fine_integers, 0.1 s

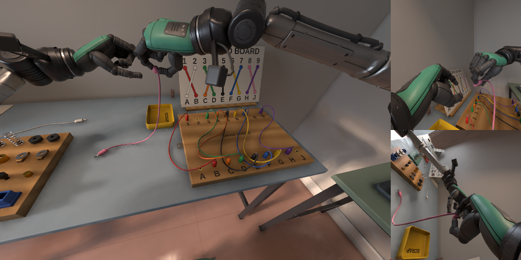R 566 11 1045, 57 31 -76, 13 88 45, 2, tips 18 33 107, 18 56 109, 7 45 63, -10 42 56, -22 42 51. L 603 50 1039, -10 -88 -47, -61 43 -66, 12, tips 15 -27 124, 15 -66 125, 7 -43 74, -10 -40 66, -21 -39 60. Base. Camera 214 -18 1165, 71 -18 -69, -19 -98 6
56638,1055,104544,3466,24928,5515,230,1801,3333,10655,1847,5606,10901,659,4520,6289,-990,4235,5577,-2209,4206,5060,60280,5049,103885,7079,-22745,13117,1222,1514,-2749,12432,1491,-6615,12534,661,-4327,7368,-997,-4003,6604,-2141,-3926,5962,0,0,0

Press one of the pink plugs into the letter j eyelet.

56779,399,104340,3500,25529,5322,0,1787,4072,10286,2051,4496,10238,660,4523,6281,-1000,4252,5567,-2174,4209,5047,60155,7147,104197,7823,-22790,12854,1241,1517,-2759,12432,1475,-6584,12526,577,-4372,7308,-1005,-4007,6621,-2134,-3949,5927,-1,0,1
